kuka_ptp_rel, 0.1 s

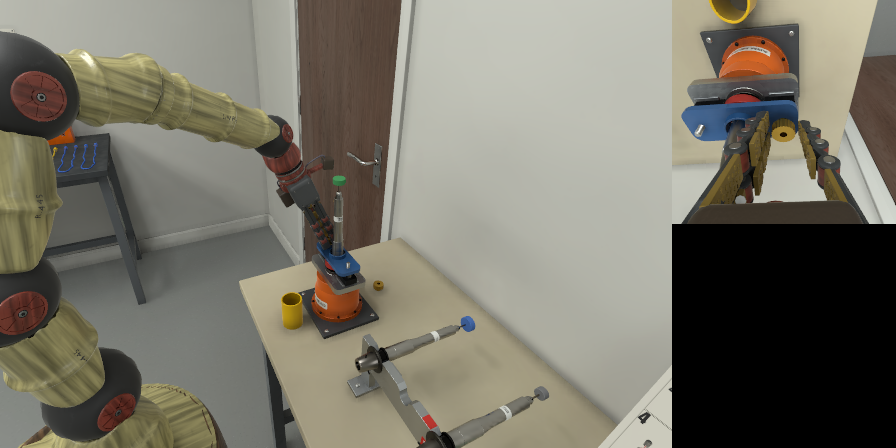R joints -25 -11 23 104 -19 44 -135, 540 167 1013, 40 -7 -91, 15 99 -1, 33. Torso joints 58. Camera 130 -501 1506, 47 72 -51, 84 -54 2

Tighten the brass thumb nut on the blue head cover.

PTP_REL {A1 0.79, A2 -0.45, A3 -0.04, A4 0.63, A5 1.90, A6 -1.12, A7 -4.78}
